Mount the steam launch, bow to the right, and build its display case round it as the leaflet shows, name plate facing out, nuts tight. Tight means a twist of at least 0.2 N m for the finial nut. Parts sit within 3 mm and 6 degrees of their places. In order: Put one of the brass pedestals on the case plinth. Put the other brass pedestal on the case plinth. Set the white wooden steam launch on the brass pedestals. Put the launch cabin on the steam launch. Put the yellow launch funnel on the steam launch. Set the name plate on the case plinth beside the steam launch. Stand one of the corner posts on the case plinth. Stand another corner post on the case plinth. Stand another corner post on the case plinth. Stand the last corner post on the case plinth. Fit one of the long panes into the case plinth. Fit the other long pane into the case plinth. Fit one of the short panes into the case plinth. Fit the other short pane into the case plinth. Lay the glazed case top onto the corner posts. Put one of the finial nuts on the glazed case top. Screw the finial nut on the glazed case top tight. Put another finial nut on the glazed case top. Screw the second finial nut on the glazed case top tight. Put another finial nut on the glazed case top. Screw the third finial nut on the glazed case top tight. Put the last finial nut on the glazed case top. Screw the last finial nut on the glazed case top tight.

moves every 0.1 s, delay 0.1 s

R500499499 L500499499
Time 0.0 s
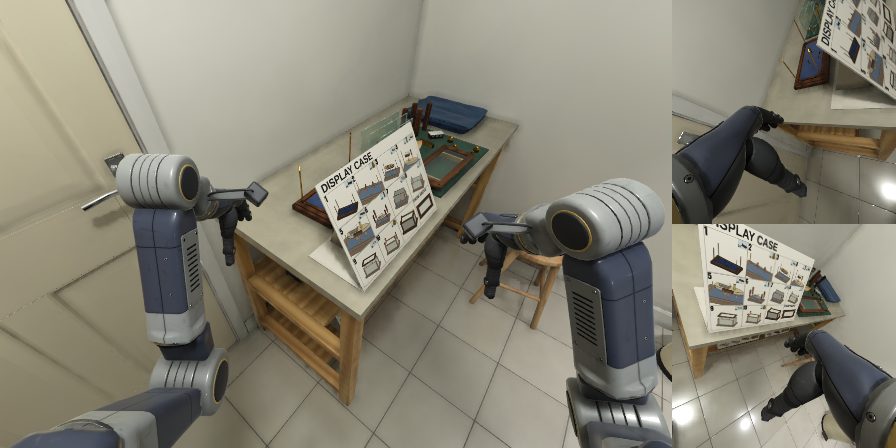C543 R561602334500600500502500600096t515488623i521606624m504606625r487607622l472604602e591615277 L451603352500600500499500400096t515512623i521394624m504394625r487393622l472396602e445620291 E501543

L499499499
L498498500501501500500
L495497501501502500500
L492494502502503500500e489497502
L490492503503504500500e483497502
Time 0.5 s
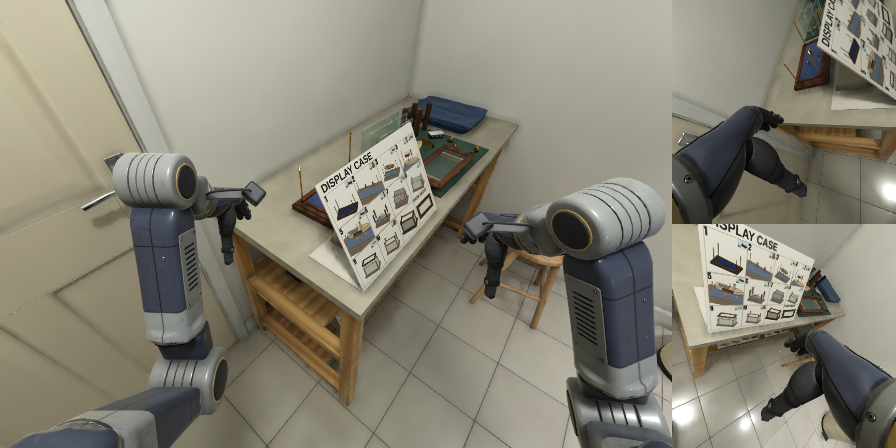C543 R561602334500600500502500600096t515488623i521606624m504606625r487607622l472604602e591615278 L451603352500600501497501400096t515512623i521394624m504394625r487393622l472396602e444619291 E501543

L487490503504504500500e481496503
L484489503504505500500e478495502
L482488502504507501500e474494501
L479487501505508501500e470493499
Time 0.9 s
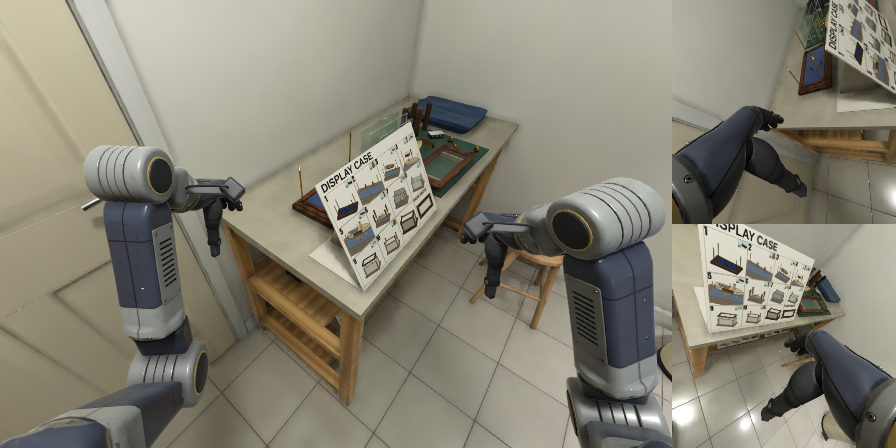C543 R561602334500600500502500600096t515488623i521606624m504606625r487607622l472604602e591615278 L445599354500600506490506401096t515512623i521394624m504394625r487393622l472396602e436617292 E501543

L477486499505508501500e467492496
L475486497505508502500e465491494
L473487494505508502500e463491490
L472488491504509502500e461490486
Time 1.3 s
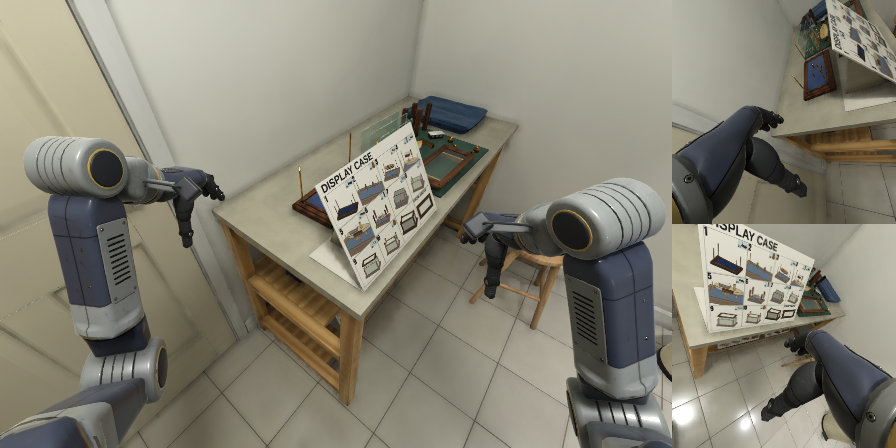C543 R561602334500600500502500600096t515488623i521606624m504606625r487607622l472604602e591615278 L435593354498599514478513403096t515512623i521394624m504394625r487393622l472396602e421614291 E501543

L472488489503509502500e461488482
L472490485502508501500e462488477
L472492482502508501500e463488473
L473493479501508501500e465488470
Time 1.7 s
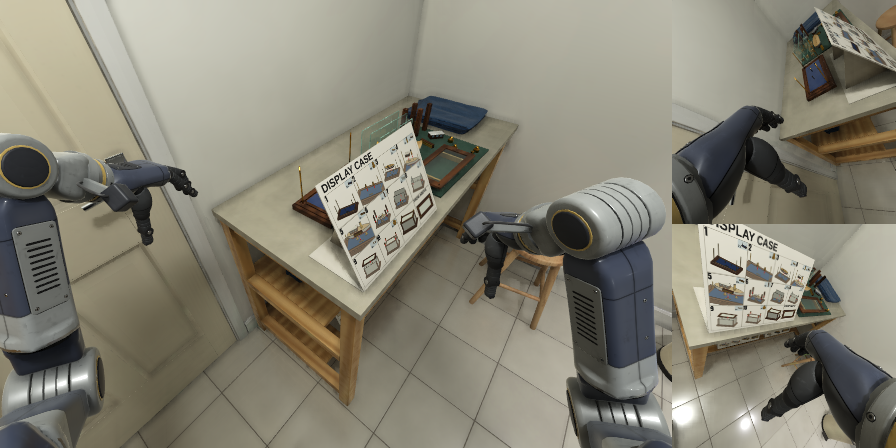C543 R562602334500600500502500600096t515488623i521606624m504606625r487607622l472604602e591615277 L422588350497598519465516408096t515512623i521394624m504394625r487393622l472396602e404609282 E501543

L475494477500507500500e468488467
R500500499 L477496475500506499500e472488464
L479497474500505498500e476489463
L481497473499504498500e480489463
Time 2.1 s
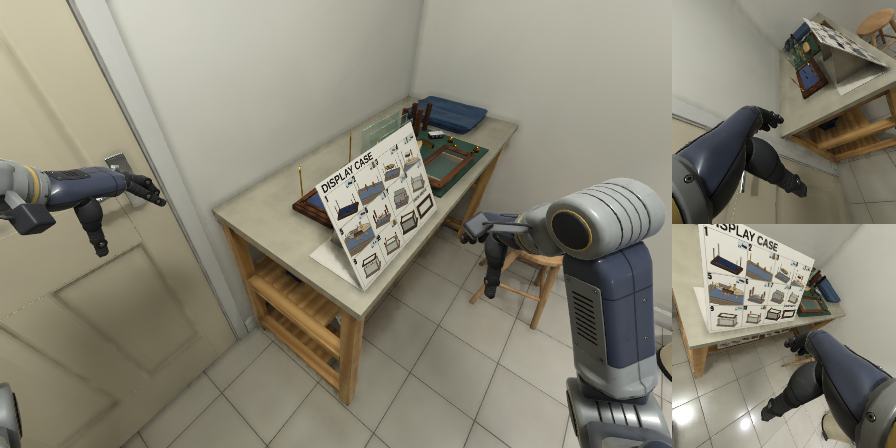C543 R561602334500600500502500600096t515488623i521606624m504606625r487607622l472604602e591615277 L411586340499598520454517413096t515512623i521394624m504394625r487393622l472396602e390604267 E501543

L483497474499504497500e483489464
L485498475499503496500e487490466
L488498476499502496500e490490467
L490498479499502497500e493491471
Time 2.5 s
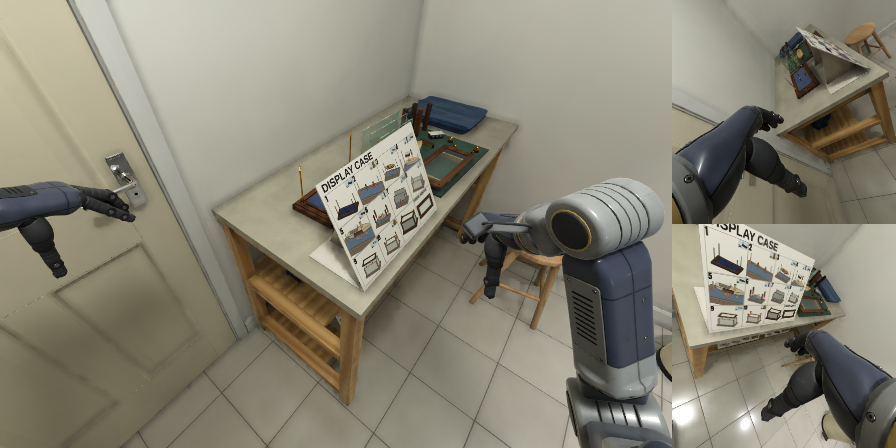C543 R561602334500600500502500600096t515488623i521606624m504606625r487607622l472604602e592615278 L403585329504598519450518415096t515512623i521394624m504394625r487393622l472396602e382599251 E501543

L492498482499501497500e496494477
L494498485500501497500e497495480
L496498488500500498500e498495484
L497499491500500498500e500498490
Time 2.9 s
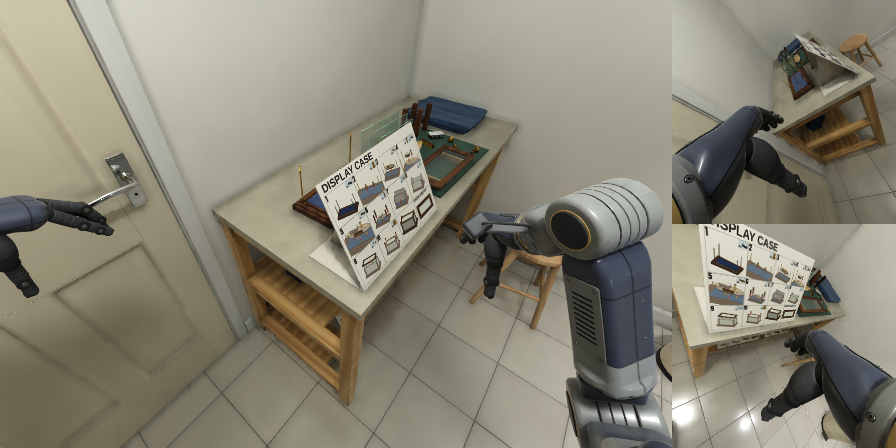C543 R561602334500600500502500600096t515488623i521606624m504606625r487607622l472604602e592615278 L400584321509598518449520416096t515512623i521394624m504394625r487393622l472396602e380596240 E501543

L499499495e500498495
hold
hold
hold
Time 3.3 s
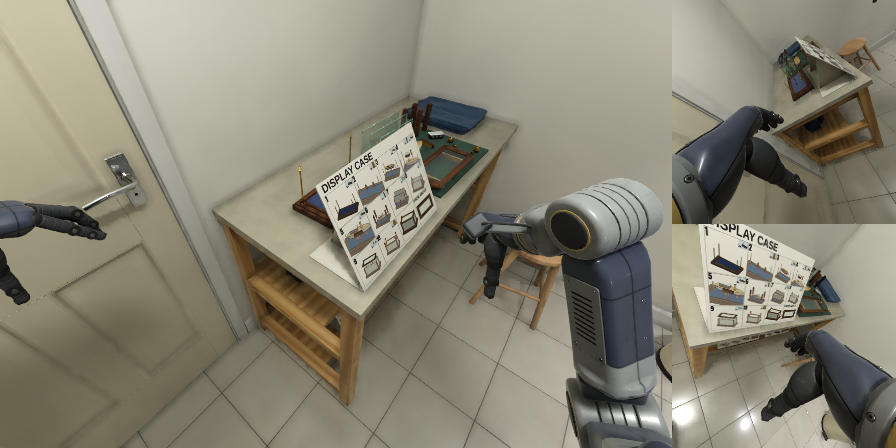C543 R561602334500600500502500600096t515488623i521606624m504606625r487607622l472604602e591615278 L399584319511598518450521416096t515512623i521394624m504394625r487393622l472396602e380595237 E501543

hold
L501499498
L501499497
hold
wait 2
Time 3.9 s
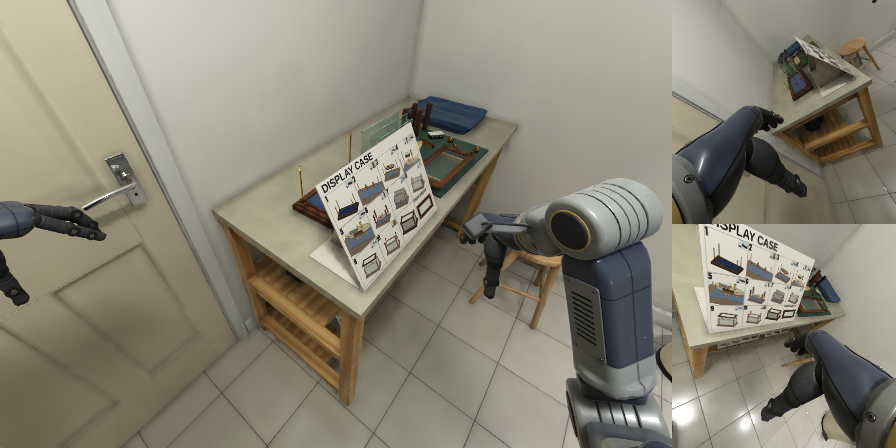C543 R561602334500600500502500600096t515488623i521606624m504606625r487607622l472604602e591615278 L399584319511598518450521416096t515512623i521394624m504394625r487393622l472396602e380595236 E501543

R503500500500501501500
R509503502499507502500
R520507506498515505500e503502494 L501499499
R534512510497524509500e505503489
R549519511495533511500e505505486
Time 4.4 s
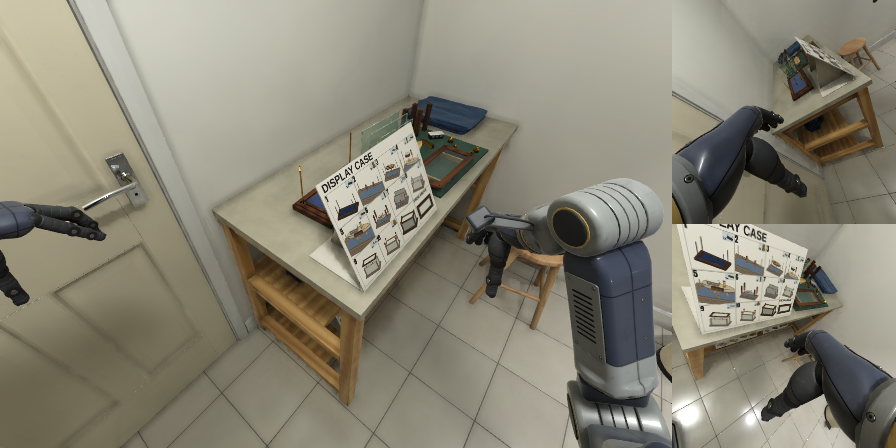C543 R564603335497600499509502600096t515488623i521606624m504606625r487607622l472604602e592616276 L399584319511598518450521416096t515512623i521394624m504394625r487393622l472396602e380595236 E501543

R562526509495541512500e505507482
R574534503495548513500e505508478
R585543493494554512500e504509475
R592551478494559511500e502510474
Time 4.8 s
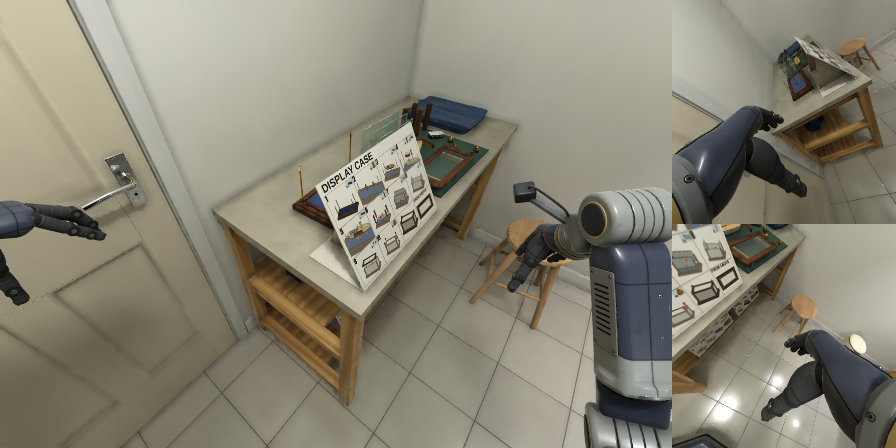C543 R591615340475597499566517573096t515488623i521606624m504606625r487607622l472604602e594618268 L399584319511598518450521416096t515512623i521394624m504394625r487393622l472396602e380595236 E501543

R594558462494562508500e500510472
R591564444492562505500e498510472
R583568427491561502500e496510472
R570569414489559500500e494509474
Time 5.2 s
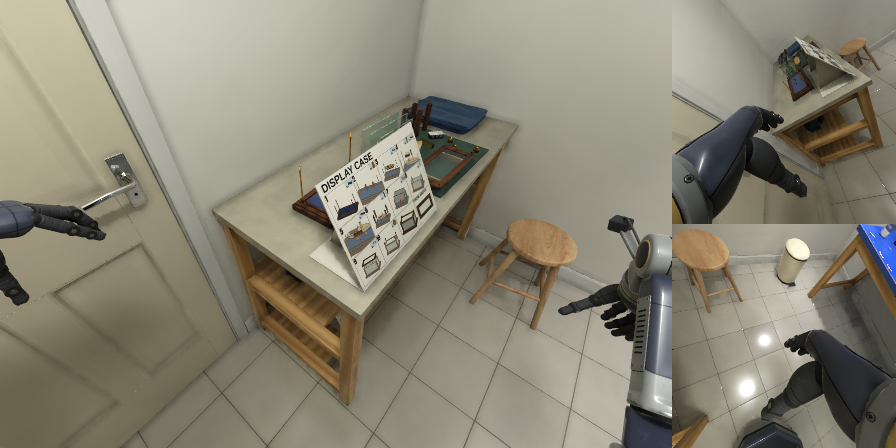C543 R631640325469593516594533490096t515488623i521606624m504606625r487607622l472604602e594622256 L399584319511598518450521416096t515512623i521394624m504394625r487393622l472396602e380595236 E501543

R554566405488556498500e492508476
R537561403487550495500e490508478
R521554406486543495500e490508481
R508546414486536495500e491506484
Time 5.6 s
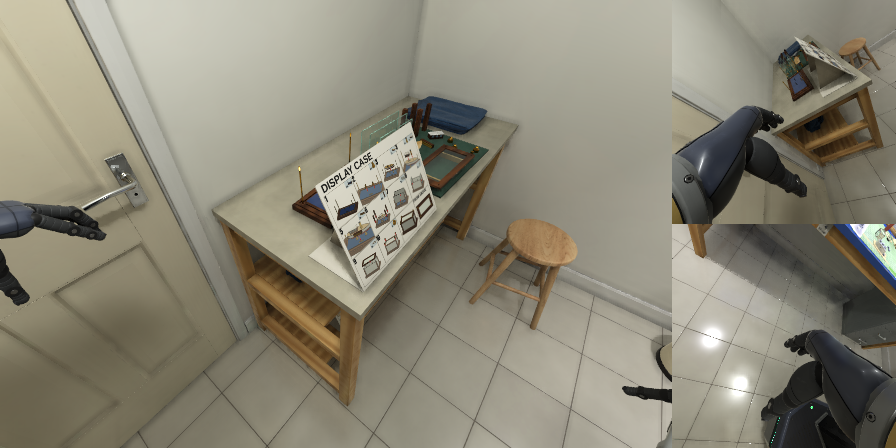C543 R655667290484596521560526424096t515488623i521606624m504606625r487607622l472604602e591626245 L399584319511598518450521416096t515512623i521394624m504394625r487393622l472396602e379595237 E501543

R500537426487530495500e491505487
R495528441489523496500e493504491
R493520457492516498500
R495511475495509498500
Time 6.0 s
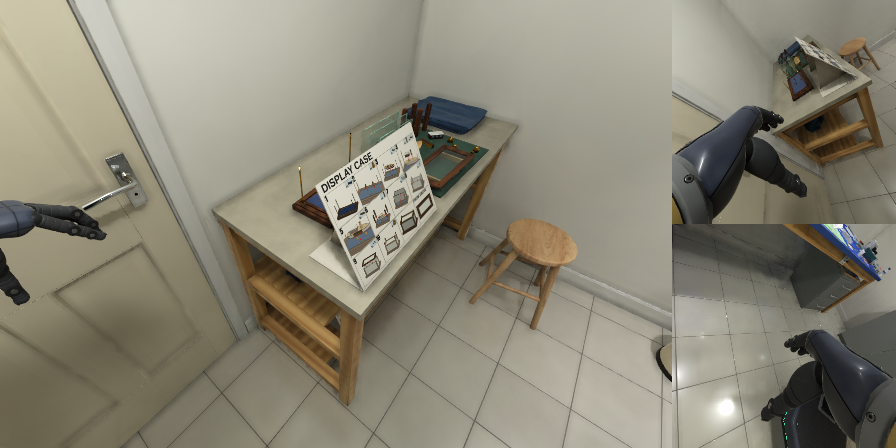C543 R659687252498600505511505401096t515488623i521606624m504606625r487607622l472604602e588628240 L399584319511598518450521416096t515512623i521394624m504394625r487393622l472396602e379595237 E501543

R498504489
hold
hold
hold
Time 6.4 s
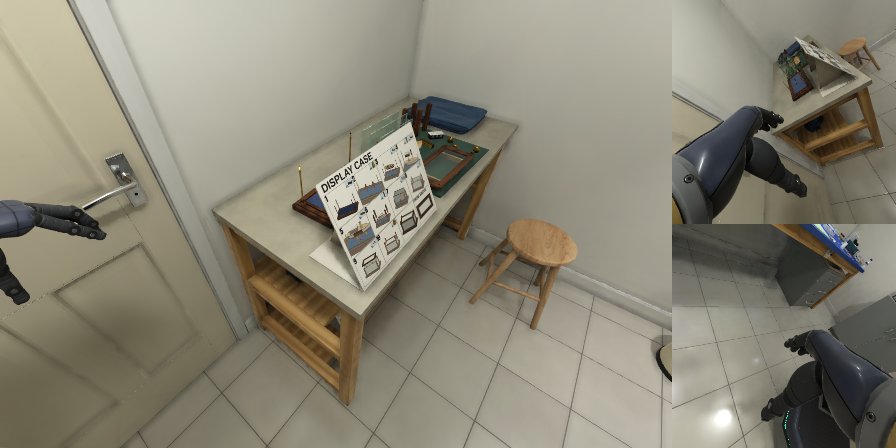C543 R657690245500600500503500400096t515488623i521606624m504606625r487607622l472604602e586629239 L399584319511598518450521416096t515512623i521394624m504394625r487393622l472396602e380595237 E501543

R500498500 L500498499
R500494500e502493500 L500494499e500493500
R500489499e502487500 L500489499e500488500
R500485499e501483500 L500484498e500484500
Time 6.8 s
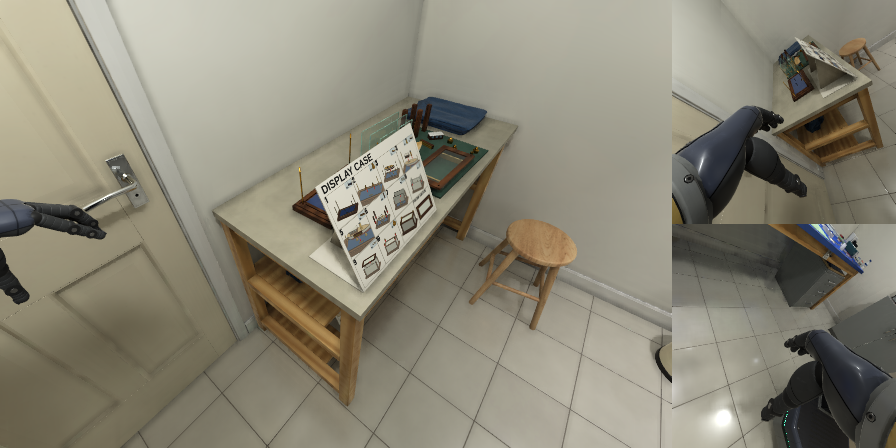C543 R657690245500600500503500400096t515488623i521606624m504606625r487607622l472604602e587630239 L399584319511598518450521416096t515512623i521394624m504394625r487393622l472396602e379595237 E501543

R500481499e501481501 L500481498e500481501
R500477499e500479501 L500477499e499478501
R500474499e500479500 L500473499e498475502
R500475499e500479500 L500474499e498475502
